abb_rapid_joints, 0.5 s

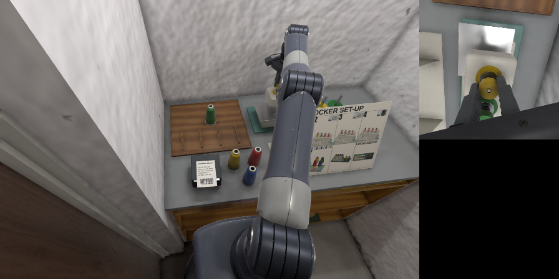R joints 22 76 13 0 91 45, 694 -254 220, 0 0 -100, 92 39 -1, 25. Torso joints 591. Base. Head -7 54. Camera 14 143 818, 58 -7 -81, -13 -99 0
MoveAbsJ [21.7,76.4,13.2,-0.2,90.6,45.4], vmax, fine, tool0;
g_MoveTo 24.9;
Set_torso [591.5];
Set_base [0.0,0.0,0.0];
Set_head [-7.3,54.0];

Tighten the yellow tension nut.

MoveAbsJ [21.6,76.6,12.6,0.0,91.0,105.8], vmax, fine, tool0;
g_MoveTo 13.9;
Set_head [-7.2,53.9];
